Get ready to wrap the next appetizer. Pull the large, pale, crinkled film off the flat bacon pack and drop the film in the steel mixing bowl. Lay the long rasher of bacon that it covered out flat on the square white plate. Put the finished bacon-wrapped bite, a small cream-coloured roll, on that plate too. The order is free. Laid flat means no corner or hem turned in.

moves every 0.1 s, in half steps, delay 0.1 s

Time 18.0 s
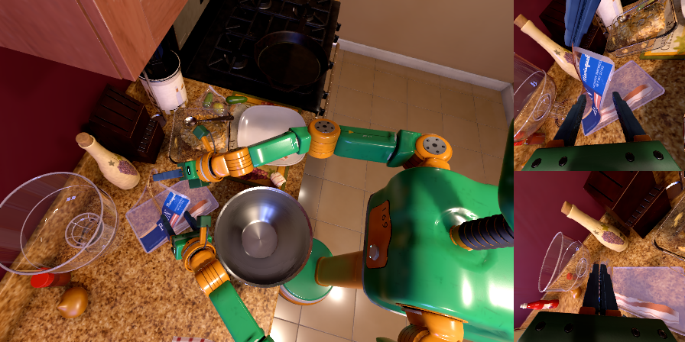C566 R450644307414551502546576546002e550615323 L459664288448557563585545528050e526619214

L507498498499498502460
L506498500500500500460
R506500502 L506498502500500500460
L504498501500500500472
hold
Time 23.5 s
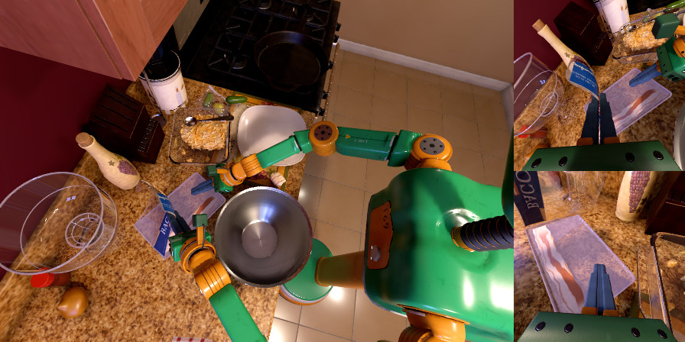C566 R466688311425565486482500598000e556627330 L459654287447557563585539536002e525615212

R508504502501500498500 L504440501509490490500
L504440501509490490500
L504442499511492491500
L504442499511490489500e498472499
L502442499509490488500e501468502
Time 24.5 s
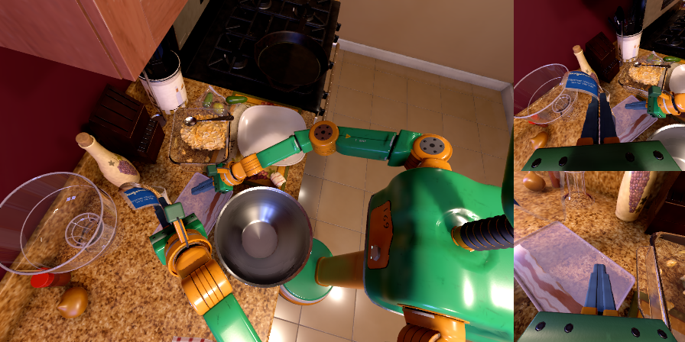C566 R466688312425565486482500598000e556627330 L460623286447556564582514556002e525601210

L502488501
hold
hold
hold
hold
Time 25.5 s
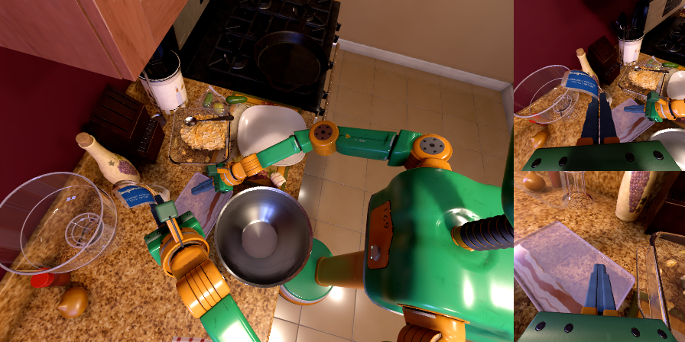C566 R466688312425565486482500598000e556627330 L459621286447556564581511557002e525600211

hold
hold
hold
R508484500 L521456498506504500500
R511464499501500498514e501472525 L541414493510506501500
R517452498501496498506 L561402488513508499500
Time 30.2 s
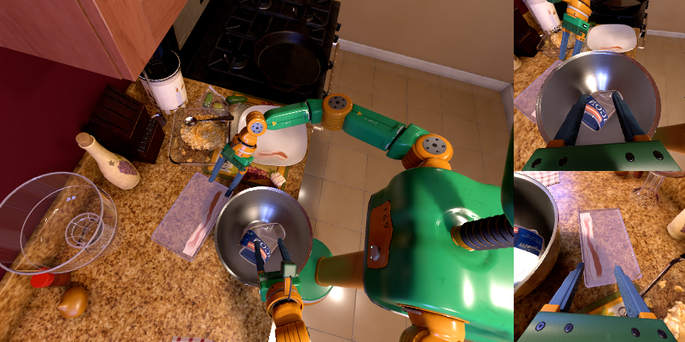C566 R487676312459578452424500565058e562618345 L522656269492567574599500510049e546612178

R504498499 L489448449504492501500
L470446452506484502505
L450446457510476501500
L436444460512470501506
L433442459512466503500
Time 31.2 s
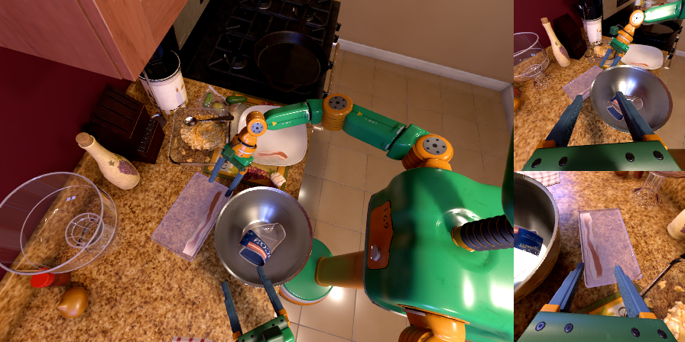C566 R488676311459578452424500565058e562618345 L505634250469558575592500538064e560605170

hold
R506516500500500500474
R508534500
R508542500
R508540500
R506530500
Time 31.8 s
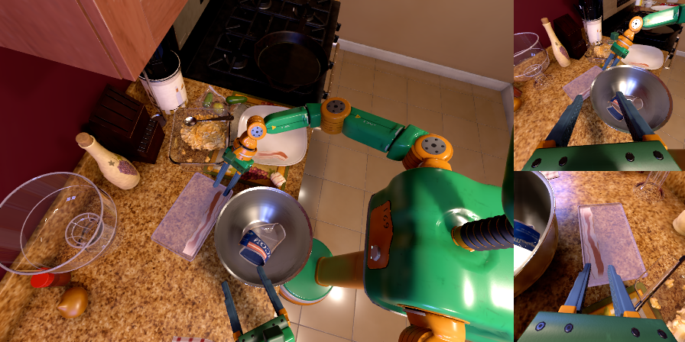C566 R488682311459578452424500565032e562622343 L505634250469558575592500538064e560605170

R504520501
R504514501
R504512501
R504508501
hold
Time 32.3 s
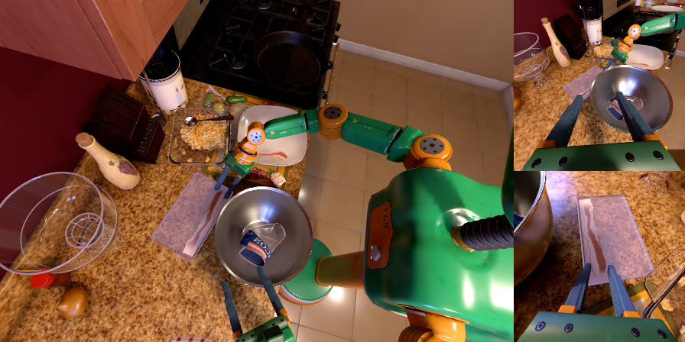C566 R489687311459578452424500565032e562625342 L505634250469558575592500538064e560605170

hold
hold
R503500503 L501500502
R504498507502498501500
R504500509
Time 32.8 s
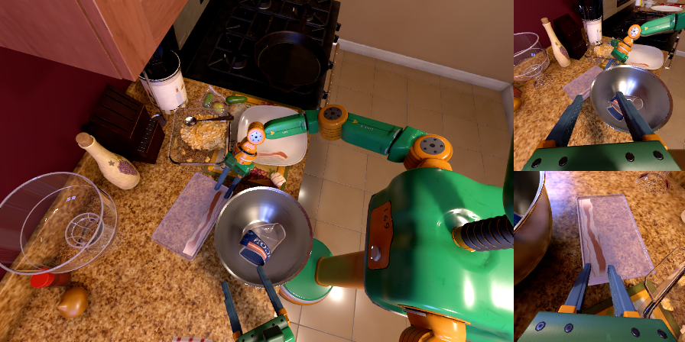C566 R489687312459578452424500565032e562625341 L505634250469558575592500538064e560605170

R504502507
R505504504
R504504501
hold
hold
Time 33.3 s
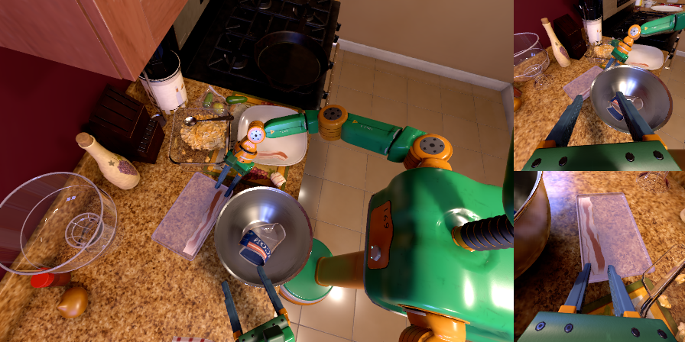C566 R489688313459578452423500564032e562625341 L505634250469558575592500538064e560605170

hold
R504500501
hold
R498500499
R494500500
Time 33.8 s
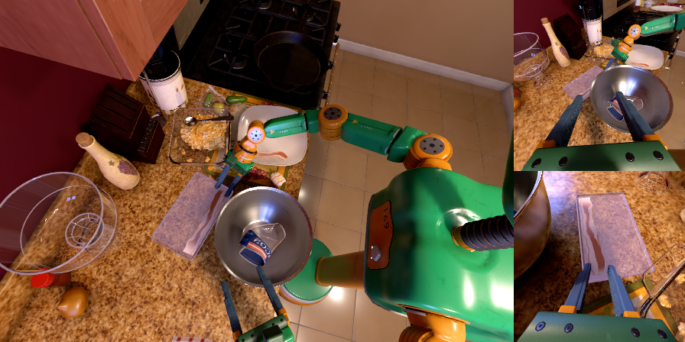C566 R489688313459578452423500564032e562625341 L505634250469558575592500538064e560605170

R496500501
R501500498
R504500493
R507500489
hold
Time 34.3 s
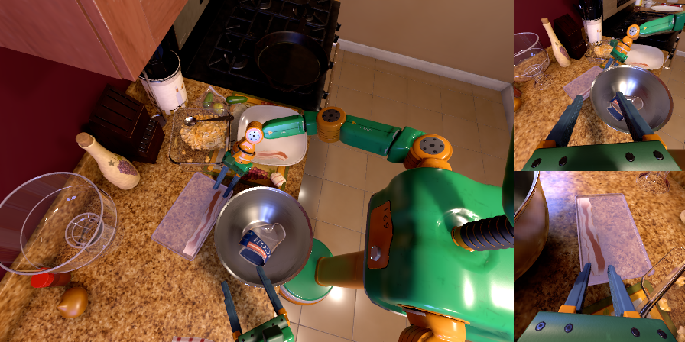C566 R488688312459578452423500564032e561625340 L505634250469558575592500538064e560605170

hold
hold
R504500499498500499475
hold
R504500501500500500500
hold
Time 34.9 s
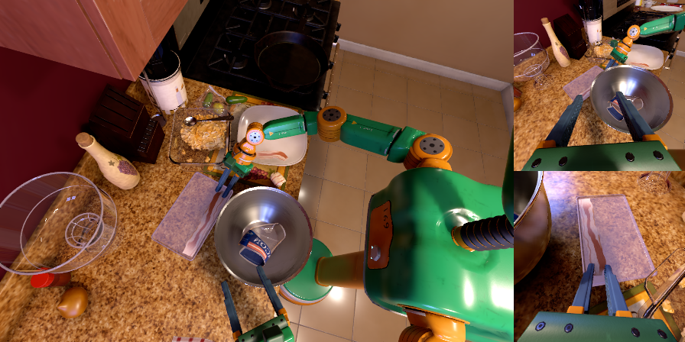C566 R488688311460577451423500564008e561625340 L505634250469558575592500538064e560605170

R502500501500500500497
hold
hold
R504500499502500501504
hold
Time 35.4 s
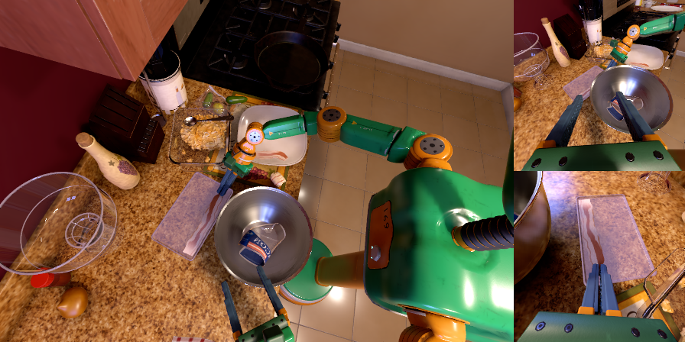C566 R488688311460577451423500564003e561625340 L505634250469558575592500538064e560605170

R504500501500500500500
R502500501500500500497
hold
hold
R504500501500500500514
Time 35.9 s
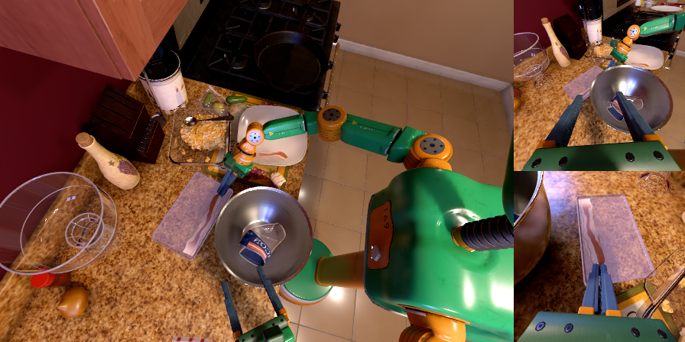C566 R488688311460578452423500564002e561625340 L505634250469558575592500538064e560605170

R504500501500500500504
hold
hold
R504500499500500500497
hold
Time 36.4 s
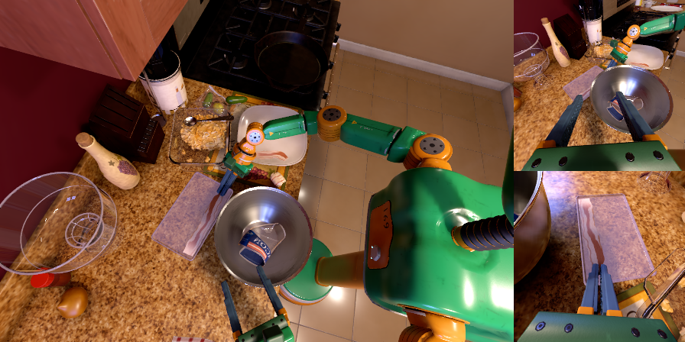C566 R488688311460578452423500564003e561625341 L505634250469558575592500538064e560605170

hold
hold
hold
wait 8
R497474495497502503500
R494448490495506505500
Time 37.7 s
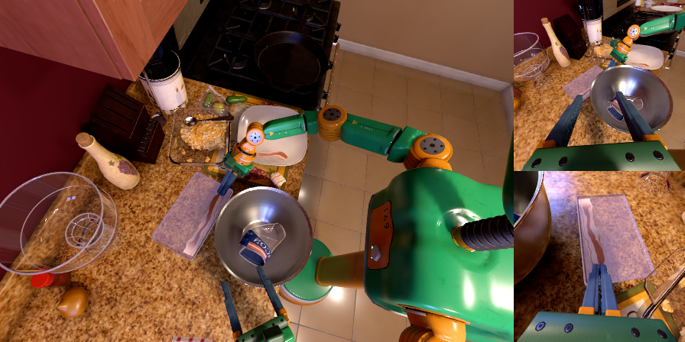C566 R488687311459578452423500564002e561625341 L505634250469558575592500538064e560605170

R495436486492506506500
R498434485492506506500
R497428487492506508500
R498424491492508508500
R501418498492510506500e513460522
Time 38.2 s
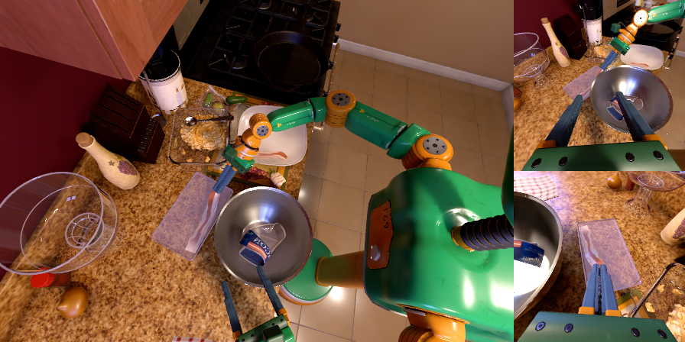C566 R486670308452572451428499569002e564618347 L505634250469558575592500538064e560605170

R502412501494512507500e516450523
R504408501494512507500
R506406502494512507500
R505406504492512506500
R505408505492514508500
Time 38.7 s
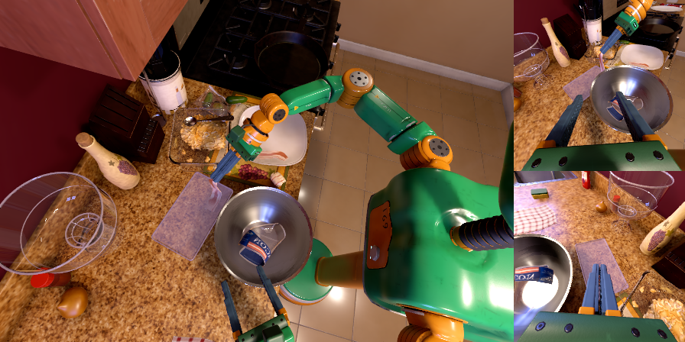C566 R486647308442567453437499577002e569606353 L505634250469558575592500538064e560606170

R506410510493514509500
R510414515493516509500
R519432530494522507500
R525452546497530503500
R531470560499536502500
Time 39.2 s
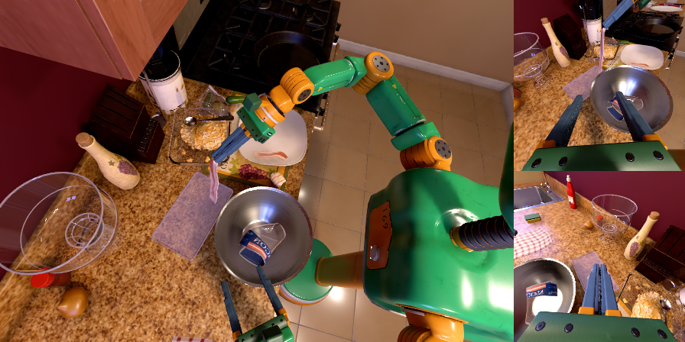C566 R489626313430560461451500587002e576597357 L504634250469558575592500538064e560606170

R537484568499538502500
R540490573499538502500
R539494577500538500500
R536496578500538500500
R533496577500538500500
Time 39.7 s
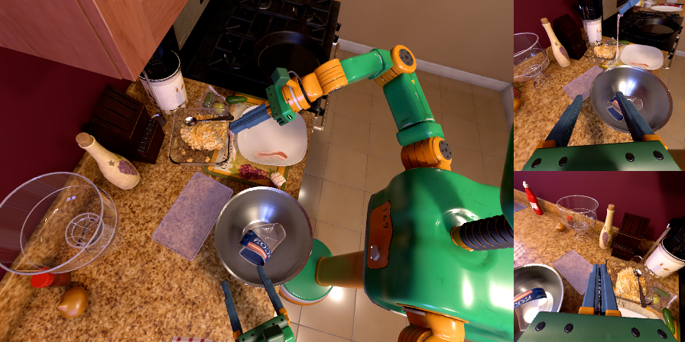C566 R498621332420558486483500599002e590596362 L505634251469558575592500538064e560606170

R528496580500538500500
R524498585500540500500
R520502593501540498500
R515502597501538498500e512498501
R508504600502538499500
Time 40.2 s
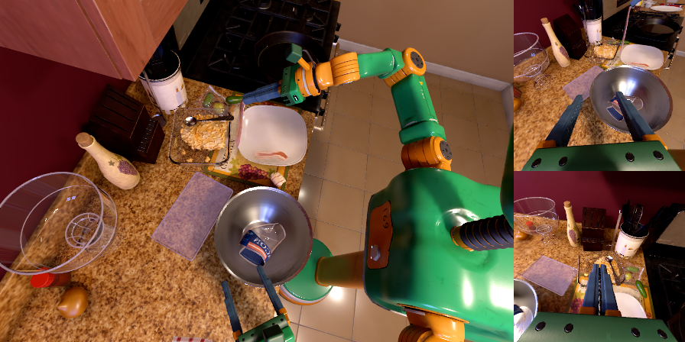C566 R504620354419557513517501599001e598599364 L505634251469558575592500538064e560606170

R503504601502538499500
R502506598501538498500
R500506598500538500500
R501506596502540501500
R502510592502538499500
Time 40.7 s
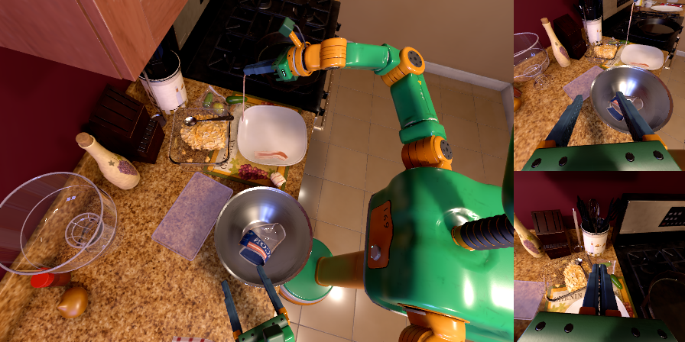C566 R504621379428558539548501588001e597598364 L505634251469558575592500538064e560606170

R500518575502528499500
R498528553502520501500
R495536532
R495542517
R498530506
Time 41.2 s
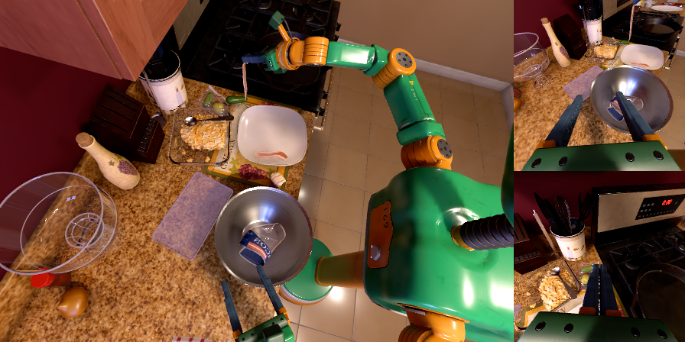C566 R503628394436557552563500577001e592599363 L505634251469559575592500538064e560606170

hold
hold
hold
hold
hold
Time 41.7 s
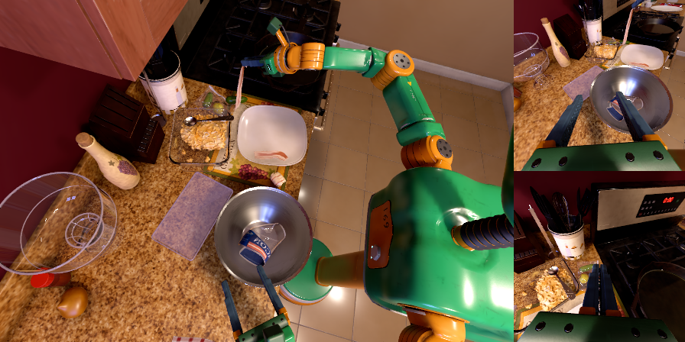C566 R503630395437557552563500577001e592600363 L505634251469558575592500538064e560606170

hold
hold
hold
hold
hold
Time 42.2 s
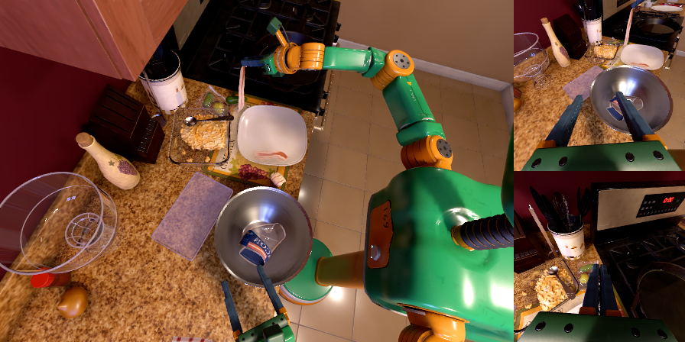C566 R503631395437557552563500577001e592600363 L505634251469559575592500538064e560606170

hold
hold
hold
hold
hold
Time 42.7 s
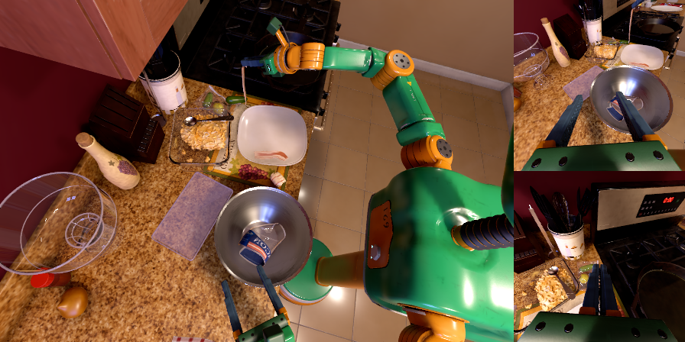C566 R503631395437557552563500577001e592600363 L505634251469559575592500538064e560606170

hold
hold
hold
hold
hold
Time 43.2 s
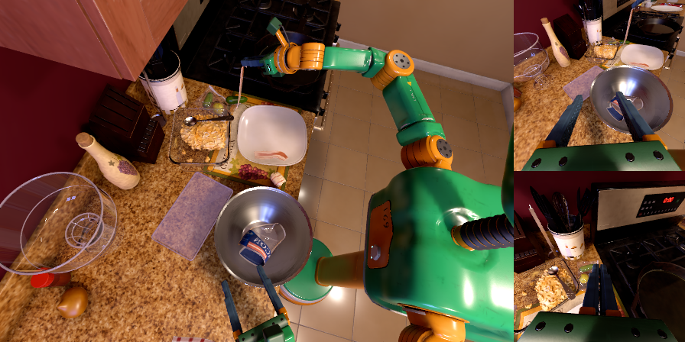C566 R503631395437557552563500577001e592600363 L505634251469559575592500538064e560606170

hold
hold
hold
hold
hold
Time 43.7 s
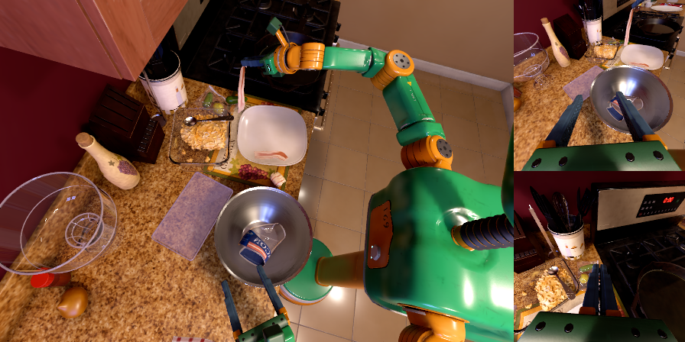C566 R503631395437557552563500577001e592600363 L505634251469559575592500538064e560606170

hold
hold
hold
hold
hold
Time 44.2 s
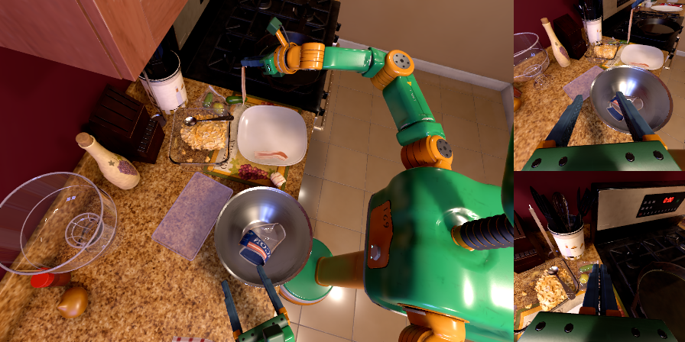C566 R503631395437557552563500577001e592600363 L505634251469559575592500538064e560606170

hold
hold
hold
hold
hold
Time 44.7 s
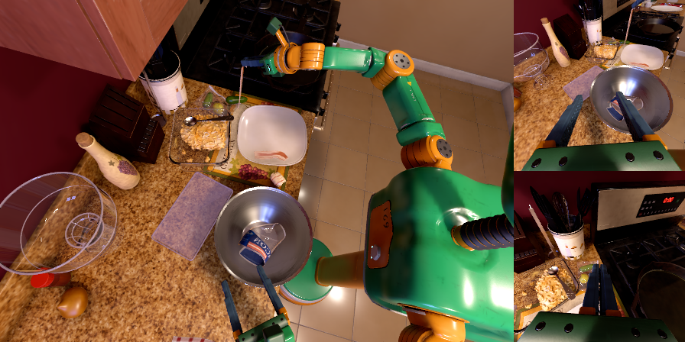C566 R503631395437557552563500577001e592600363 L505634251469559575592500538064e560606170

hold
hold
hold
hold
hold
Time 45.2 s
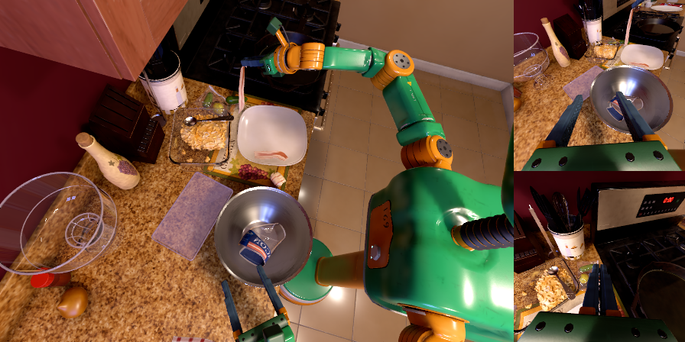C566 R503631395437557552563500577001e592600363 L505634251469559575592500538064e560606170

hold
hold
hold
hold
hold
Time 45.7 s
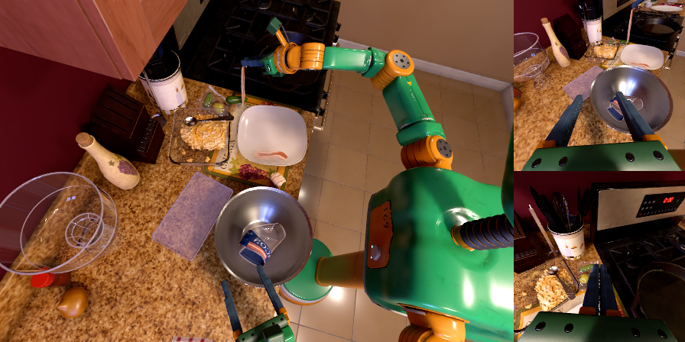C566 R503631395437557552563500577001e592600363 L505634251469559575592500538064e560606170

hold
hold
hold
hold
hold
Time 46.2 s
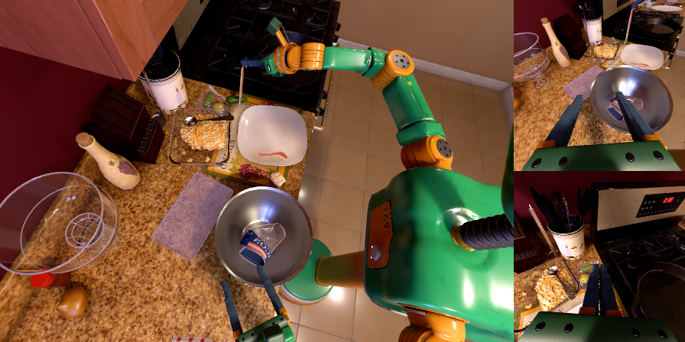C566 R503631395437557552563500577001e592600363 L505634251469559575592500538064e560606170

hold
hold
hold
hold
hold
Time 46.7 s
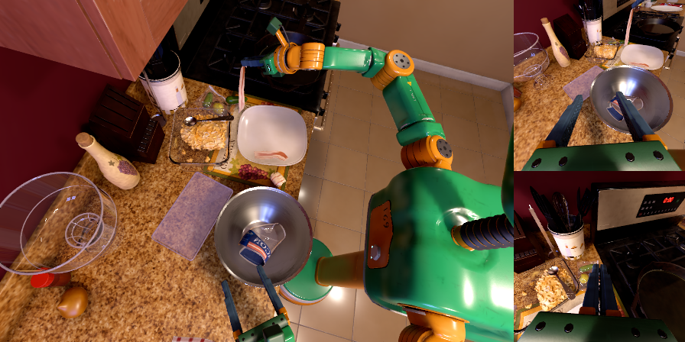C566 R503631395437557552563500577001e592600363 L505634251469559575592500538064e560606170

hold
hold
hold
hold
hold
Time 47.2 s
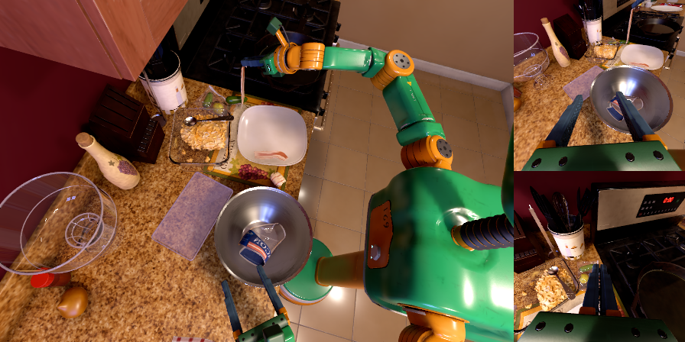C566 R503631395437557552563500577001e592600363 L505634251469559575592500538064e560606170

hold
hold
hold
hold
hold
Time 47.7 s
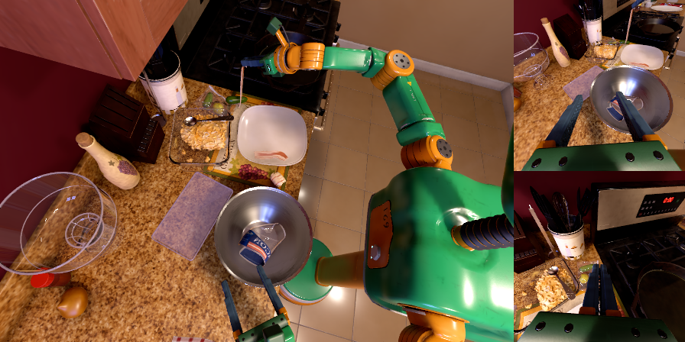C566 R503631395437557552563500577001e592600363 L505634251469559575592500538064e560606170

hold
hold
hold
hold
hold
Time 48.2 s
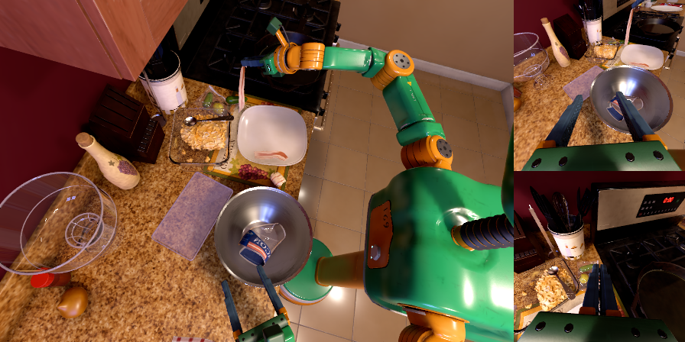C566 R503631395437557552563500577001e592600363 L505634251469559575592500538064e560606170

hold
hold
hold
hold
hold
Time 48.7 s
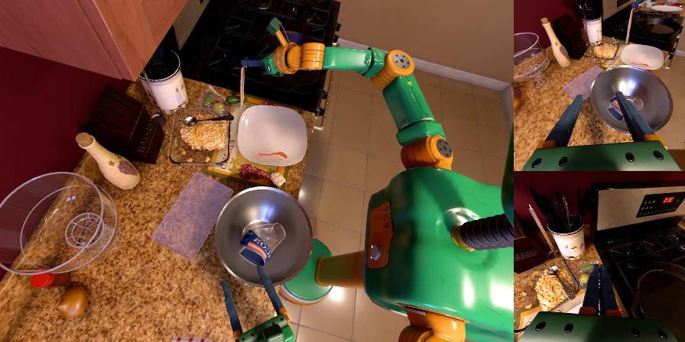C566 R503631395437557552563500577001e592600363 L505634251469559575592500538064e560606170

hold
hold
hold
hold
hold
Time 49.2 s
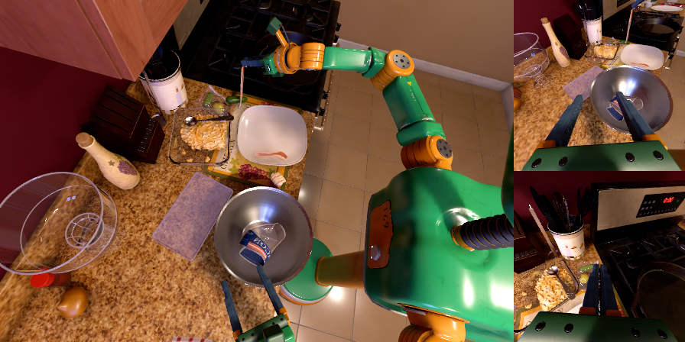C566 R503631395437557552563500577001e592600363 L505634251469559575592500538064e560606170

hold
hold
hold
hold
hold
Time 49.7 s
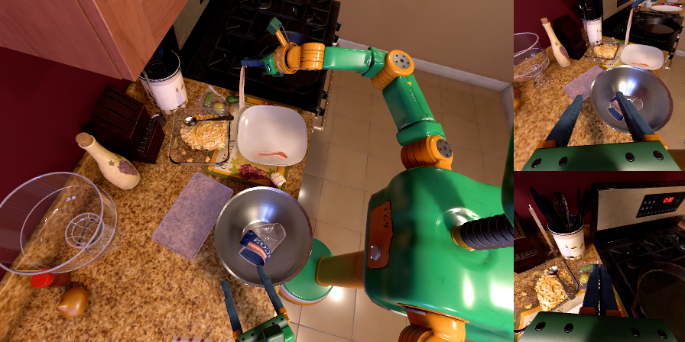C566 R503631395437557552563500577001e592600363 L505634251469559575592500538064e560606170

hold
hold
hold
hold
hold
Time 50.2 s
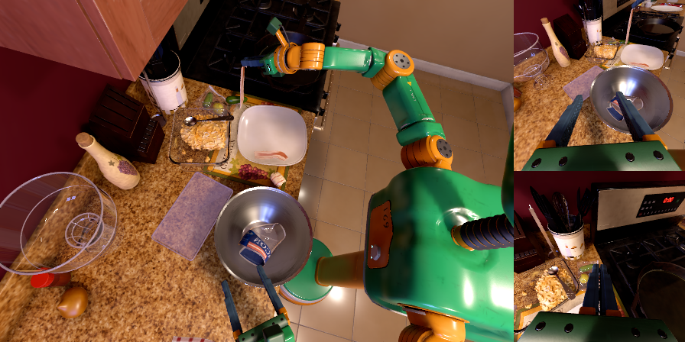C566 R503631395437557552563500577001e592600363 L505634251469559575592500538064e560606170

hold
hold
hold
hold
hold
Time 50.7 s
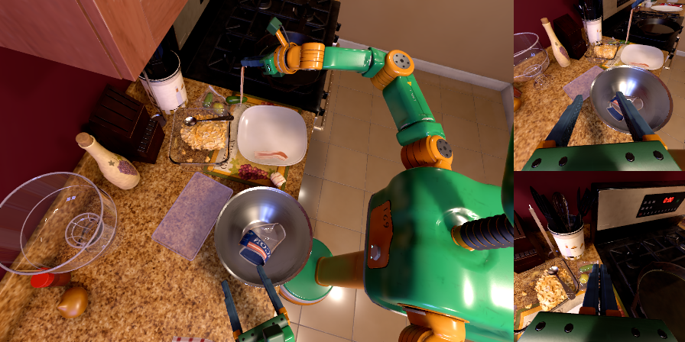C566 R503631395437557552563500577001e592600363 L505634251469559575592500538064e560606170

hold
hold
hold
hold
hold
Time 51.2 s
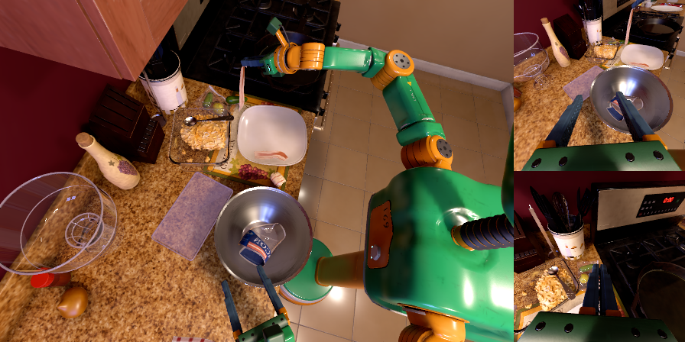C566 R503631395437557552563500577001e592600363 L505634251469559575592500538064e560606170

hold
hold
hold
hold
hold
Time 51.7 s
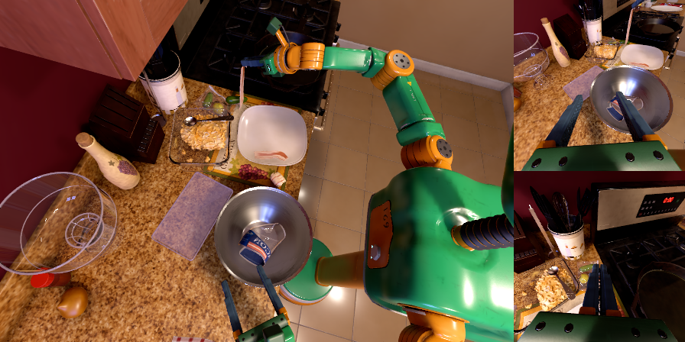C566 R503631395437557552563500577001e592600363 L505634251469559575592500538064e560606170

hold
hold
hold
hold
hold
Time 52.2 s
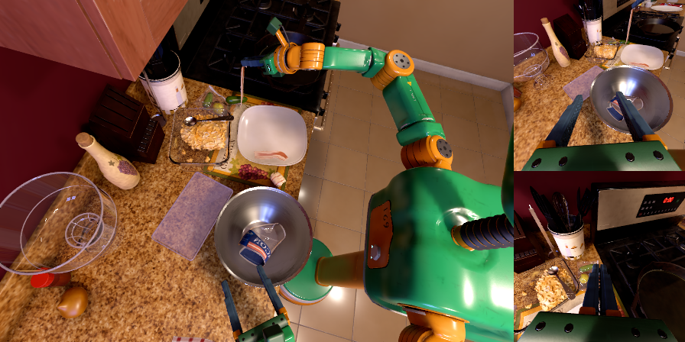C566 R503631395437557552563500577001e592600363 L505634251469559575592500538064e560606170

hold
hold
hold
hold
hold
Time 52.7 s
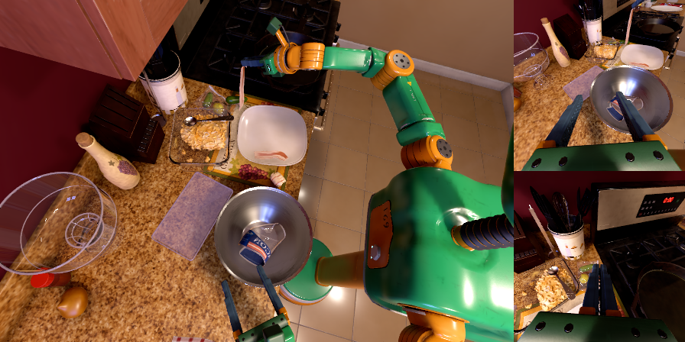C566 R503631395437557552563500577001e592600363 L505634251469559575592500538064e560606170

hold
hold
hold
hold
hold
